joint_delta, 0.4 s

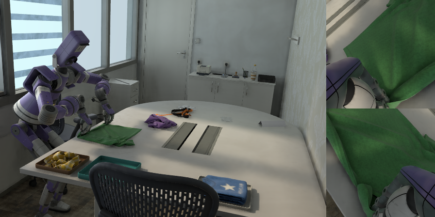R joints 87 51 -77 144 49 -93 70, 316 -110 39, -35 -11 -93, 89 27 -37, 0, tips 16 41 125, 22 52 126, 7 52 125, -12 48 122. L joints 89 69 -84 142 38 -72 67, 367 177 28, -17 4 -98, -96 22 17, 0, tips 16 -39 125, 21 -52 126, 5 -52 125, -12 -47 122. Torso joints 331. Base. Camera 1306 -2013 782, -22 94 -26, 97 24 6

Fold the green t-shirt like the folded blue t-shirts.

R500500500500500500500547t499473500i498527499m497524500r500529500 L500500500500501500500546t500525499i500472499m499476500r500476500
